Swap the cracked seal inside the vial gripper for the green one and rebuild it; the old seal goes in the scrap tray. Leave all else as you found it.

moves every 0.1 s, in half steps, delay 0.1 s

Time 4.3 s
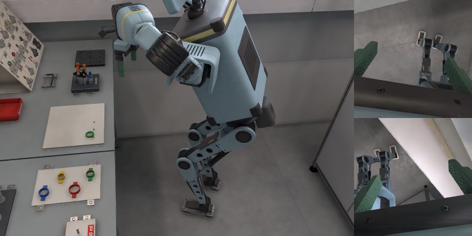C541 R526647700500600500529500596110e488630643 L460676527499600500529500596110e498621460

hold
B500501502
B501503506
B502507512
B503510519
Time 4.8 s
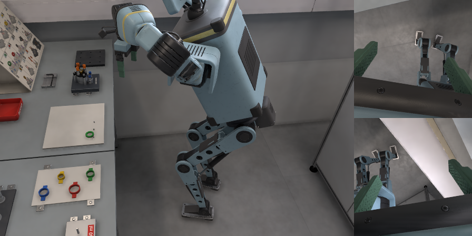C541 R524647699499600500527500596110e487630642 L460676525499600500528501596110e499621459

B503514525
B504517531
B504520536
B505522542
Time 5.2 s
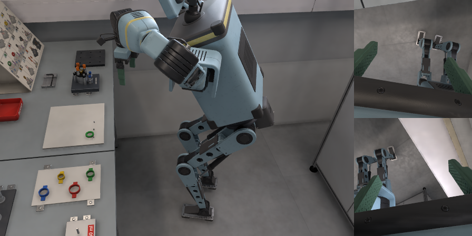C541 R511647690499600500519500598110e480630631 L461676511499600500520501598110e505621450

B506525547
B506528552
B506530556
B506532559
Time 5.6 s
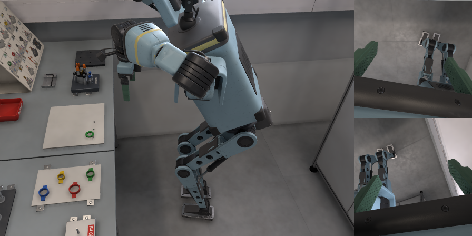C541 R488647672500600500505500600110e467630610 L466676487499600500505500600110e517622434

B507534563
B507536566
B507537568
B508538570
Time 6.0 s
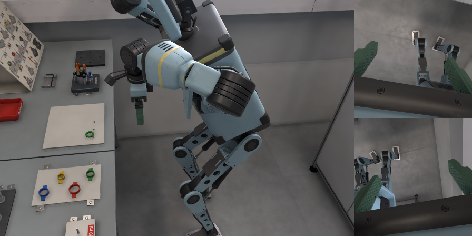C541 R464647642500600500485500599110e456630579 L478676457500600500486500599110e538622415

B508539572
B508540573
B507540573
B507540574
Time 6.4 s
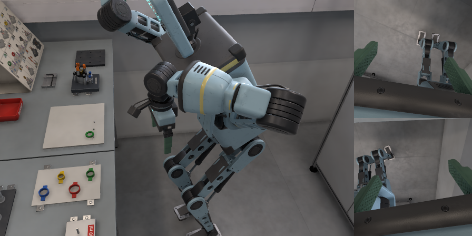C541 R444647605500600500464500593110e450630541 L498676427500600500465500594110e565622399

B507539573
B508538571
B508537569
B507536566
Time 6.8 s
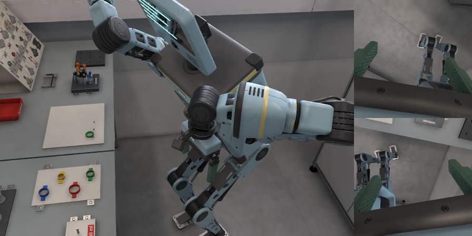C541 R433647563500600500445500583110e452630502 L524676402500600499445500584110e596622389

B507535563
B507533561
B506530557
B506528553
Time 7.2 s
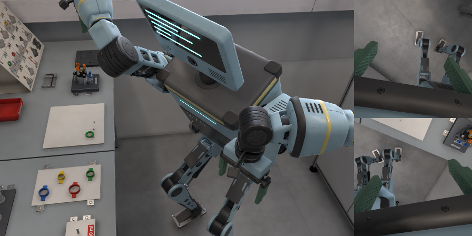C541 R431647526500600500430500571110e461630469 L551676385500600499430500572110e625622386

B506526548
B505523543
B504521538
B504518533
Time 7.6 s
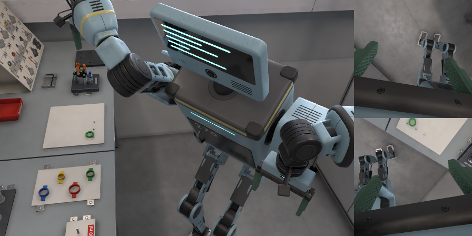C541 R433647499500600500420500560110e472630446 L572677376500600499421500561110e646622388

B504514527
B503511521
B502508514
B501504508
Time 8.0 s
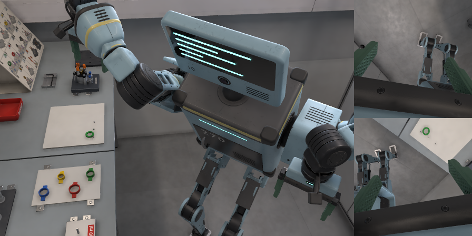C541 R436647484500600500416500554110e480630433 L584676372500600499416500555110e659622391

hold
hold
hold
hold
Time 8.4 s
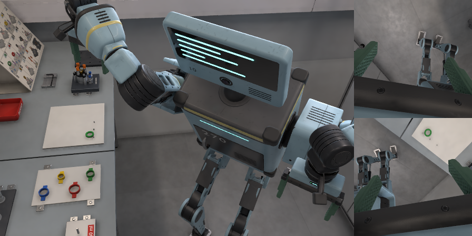C541 R437647483500600500416500554110e482630431 L585676372500600499416500554110e661622391

hold
R488524537503484500460
R473552574506470499460
R465566593507464501460
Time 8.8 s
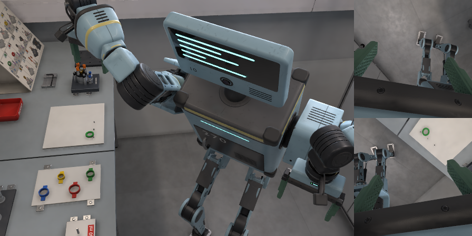C541 R435651488500600501412499547099e481630432 L586676372500600499416500554110e660621391

R464566597509460502460e459480534
R466566599509458502460
R466568599509458502460e434498539
R463570599510458500465e417516541
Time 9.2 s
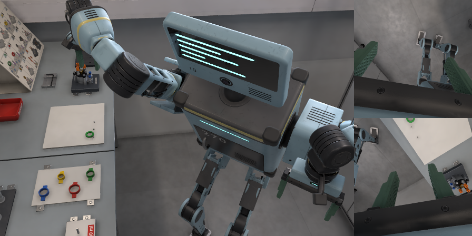C541 R428665509498600506402497518041e471626439 L586676372500600499416500554110e660622391

R460570599510458500500e415522547
R463568599509458502500e426510556
R464568600509458502500e425518560
R464568600509458502500e427520567
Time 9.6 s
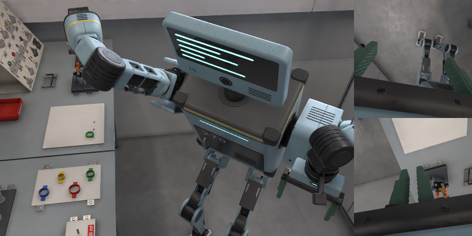C541 R420681530495599510401497487014e454628450 L586676372500600499416500554110e661622391

R461570600510458500500e427532570
R460568599509458502500e436528577
R463568599509458502500e441532581
R464562594509460502500e448534579
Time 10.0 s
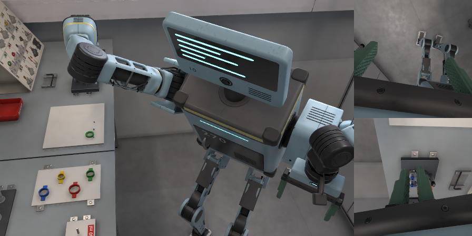C541 R413696552491599514410498457014e439634466 L586677372500600499416500554110e661622391

R468556583509466502500e462526572
R479534550506480502500e479514548
R493510518503492503500
R499498502
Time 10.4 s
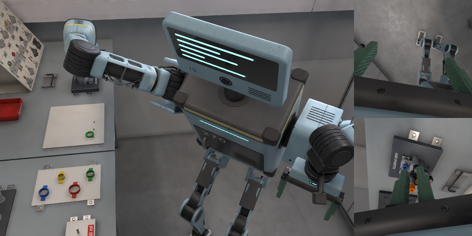C541 R408706566488598516420500440014e431639481 L586676373500600499416500554110e661622391

hold
hold
hold
R499500502
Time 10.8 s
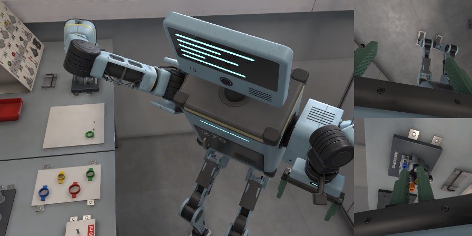C541 R408706566487598517421500439014e431639481 L586676372500600499416500554110e661622391

hold
R499500502
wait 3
R487518513500498500500
R476536527
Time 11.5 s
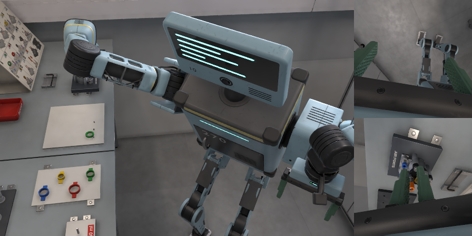C541 R407706566487598517421500439014e431639481 L586676372500600499416500554110e660622391

R480548525
R489548514
R495536506
R497524503
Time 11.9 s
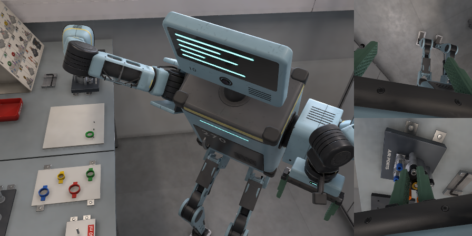C541 R404716571487598516421500439014e428643487 L586676372500600499416500554110e661622391

R499512502
hold
hold
R498502499500534500500
R498500499500568500500
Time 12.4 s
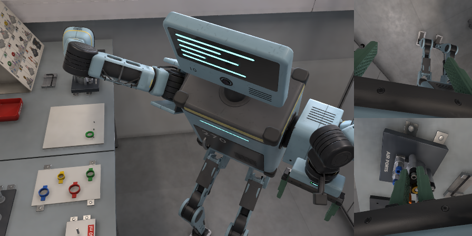C541 R404718571487598517421500439014e427644488 L586676372500600499416500554110e661622391

R496500499500582500500
R496500499500572500487
R500500500500506500500
R503500500500438500500
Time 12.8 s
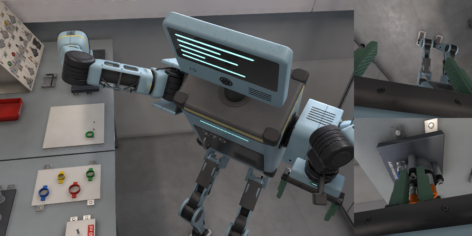C541 R403717571497598521401500487010e425652484 L586676372500600499416500554110e660622391

R503500503498406499500
R503498503498400499500
R503498505500398500500
R502498504500398500500e516454547
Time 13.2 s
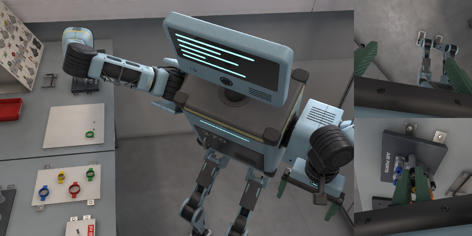C541 R404717571487598515425500434009e427644488 L586676372500600499416500554110e660622391

R502498504500422500515
R500498500500498500505
R500500497500570500500
R498502496502598501500
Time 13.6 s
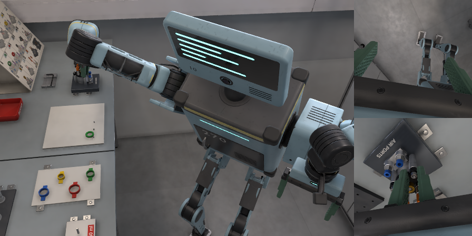C541 R404717571481598508460500408014e429638494 L586676372500600499416500554110e660621391

R495502496502600501500
R497500497500600500500
R497502497500600500500
R497502500500580500486
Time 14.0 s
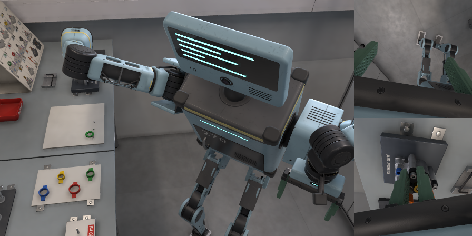C541 R403717571491598519409500459014e426647486 L586676372500600499416500554110e660621391

R500500500500508500500
R502500501500438500500
R503500503500406500500
R503498503500402500500
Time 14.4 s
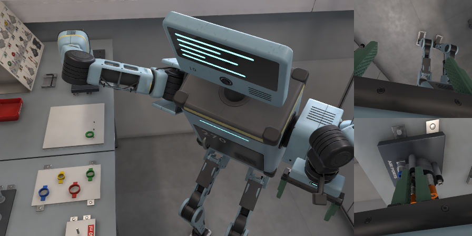C541 R403717571494598520405500469009e426649485 L586676372500600499416500554110e660621391

R503498503498400499500e517450540
R502498504500398500500
R502498504500412500514
R500498503500484500505
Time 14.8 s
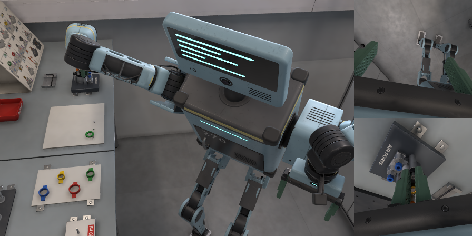C541 R404718571482598510452500412009e429639493 L586676372500600499416500554110e660622391

R498500499500560500500
R498500496499598502500
R497500495496606505500
R497500497491608511500
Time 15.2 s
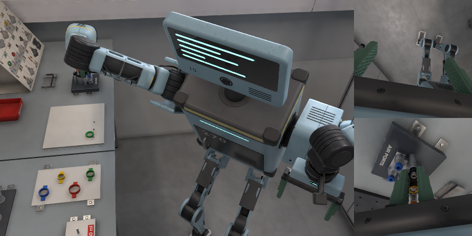C541 R404717571484598513432499427014e428642490 L586676372500600499416500554110e661622391

R496502499487612515500
R498502499491562508486
R501500498502472494500
R504500501513408485500e508474509
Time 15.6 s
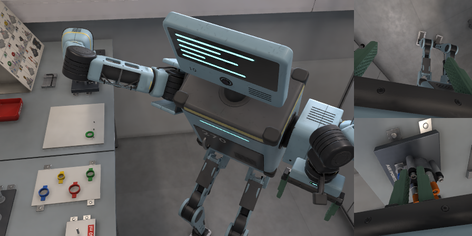C541 R403717571488598517401490486012e426648486 L586676372500600499416500554110e660622391

R505500504515386481500
R505498504515384481500
R503498505517384480500
R500498503509436489514
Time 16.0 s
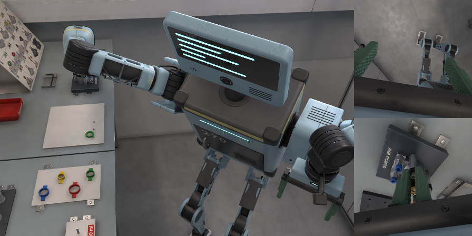C541 R404717571487598516439505421009e428642489 L586676372500600499416500554110e661621391

R498500499496528505505
R498502496487592515500
R498502499485614519500
R497500497485618519500
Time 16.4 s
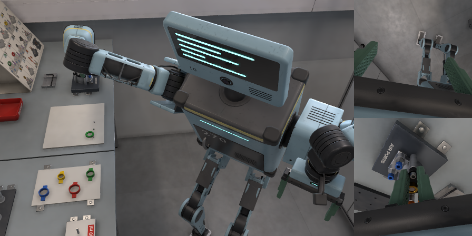C541 R404717571487598516436504424014e428643488 L586676372500600499416500554110e660621391

R497500497485616519500
R497500497491564511486
R500500500504472495500
R503500503513406485500e508478506
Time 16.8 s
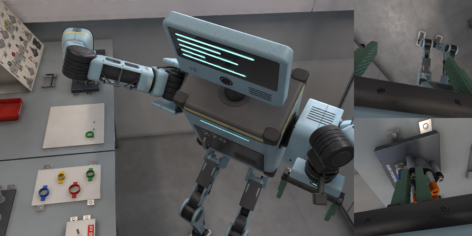C541 R403717571487598516401489487009e426647487 L586676372500600499416500554110e660621391

R503500503515386481500
R502500504517384480500
R502498504517384480500
R500498503509436489514
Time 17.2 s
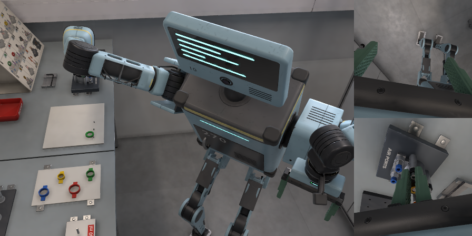C541 R404717571487598516439505421009e428643488 L586676372500600499416500554110e661621391

R500500500496528505505
R498500499489592517500
R497502497486614520500
R495502496485618519500
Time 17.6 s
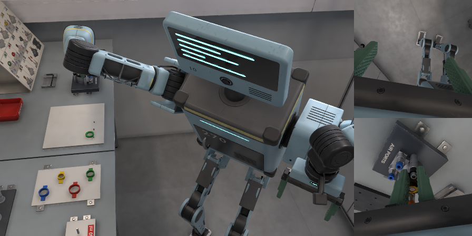C541 R404717571487598516435504424014e428643488 L586676372500600499416500554110e660621391

R497500497485618519500e494518495
R498500499491564511486
R500500500504470495500
R503500503513406485500
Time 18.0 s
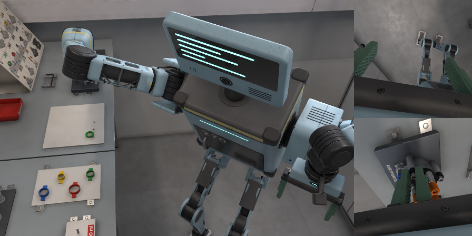C541 R403717571487598517401489487009e426647487 L586676372500600499416500554110e660621391

R503500503515386481500
R503500503515384481500
R502498504517384480500
R502498504510436488515
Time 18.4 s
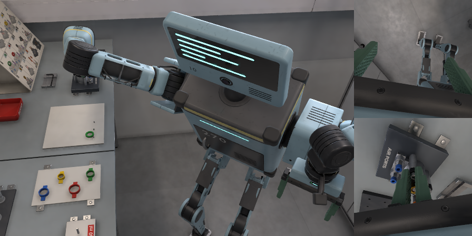C541 R404717571487598516439505421009e428643488 L586676372500600499416500554110e660621391

R500500500496530505505
R500502497487594515500
R498502499485614519500
R497500497485616519500
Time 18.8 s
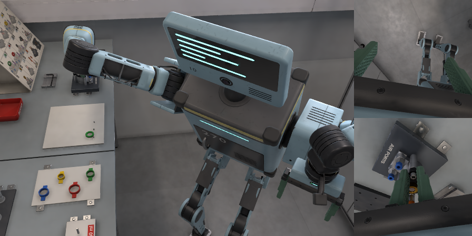C541 R404717571487598516435504424014e428643488 L586676372500600499416500554110e660621391

R494500498485616519500e495516493
R497500497491564511486
R500500500504472495500
R503500503513408485500
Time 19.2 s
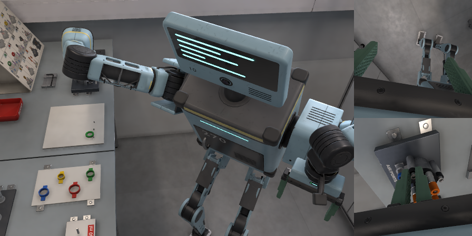C541 R403717571487598516401490486009e426647487 L586676372500600499416500554110e660622391

R503500503515386481500
R503500503515384481500
R503498505517384480500
R502498504510434488514e499502502
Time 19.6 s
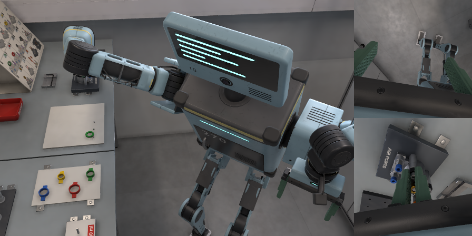C541 R404717571487598516439505421009e428643488 L586676372500600499416500554110e660622391

R500500500497522503505e489528488
R497500497489582514500
R498502496486602517500
R498502496486606517500
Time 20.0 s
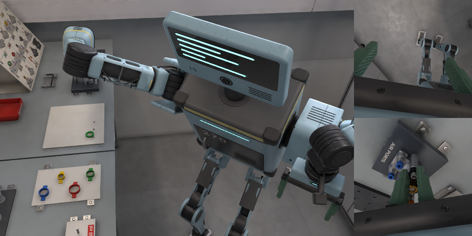C541 R404717571487598516438505421014e427646488 L586676372500600499416500554110e660621391

R497500497486606517500
R496500499489580514500
R497500500495540506500
hold
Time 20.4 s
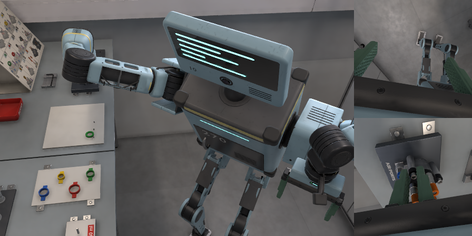C541 R403717571487598516402490482014e425650486 L586676372500600499416500554110e660621391

hold
hold
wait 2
R501500498
hold
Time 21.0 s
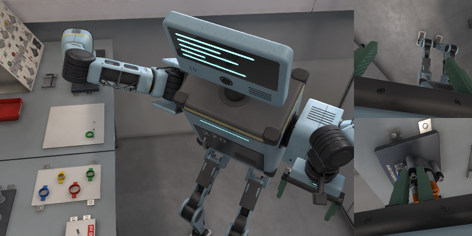C541 R403717571487598516401490487014e425650486 L586676372500600499416500554110e660621391

hold
hold
R502500501506456492486
R503500503511410486500
R503500503514394483500
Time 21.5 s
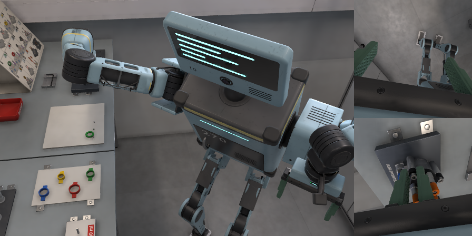C541 R403717571488598516404492474010e425650486 L586676372500600499416500554110e660621391

R505500504514396483500
R503498503514396483500
R502498504513410485515e508478509
R502500501503486497505
